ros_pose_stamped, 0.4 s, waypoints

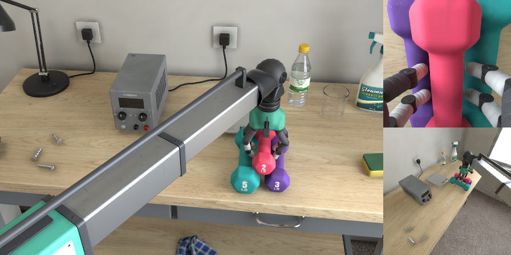R 854 -501 67, 0 0 -100, 0 100 0, 43, tips 18 -30 146, 18 29 147, -18 30 147, -18 -30 146. Camera -123 -462 895, 78 13 -61, 14 -99 -3
pose: {position: {x: 0.8541, y: -0.5011, z: 0.0670}, orientation: {x: -0.001, y: 1.000, z: 0.000, w: 0.001}}
gripper: {position: 0.0430}
thumb: {thumb_x: 0.0183, thumb_y: -0.0296, thumb_z: 0.1461}
index: {index_x: 0.0184, index_y: 0.0294, index_z: 0.1467}
middle: {middle_x: -0.0184, middle_y: 0.0295, middle_z: 0.1465}
ring: {ring_x: -0.0184, ring_y: -0.0296, ring_z: 0.1461}

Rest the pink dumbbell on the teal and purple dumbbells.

pose: {position: {x: 0.8542, y: -0.5011, z: 0.0819}, orientation: {x: -0.001, y: 1.000, z: 0.000, w: 0.001}}
gripper: {position: 0.0429}
thumb: {thumb_x: 0.0180, thumb_y: -0.0296, thumb_z: 0.1462}
index: {index_x: 0.0184, index_y: 0.0293, index_z: 0.1468}
middle: {middle_x: -0.0184, middle_y: 0.0296, middle_z: 0.1466}
ring: {ring_x: -0.0184, ring_y: -0.0297, ring_z: 0.1461}
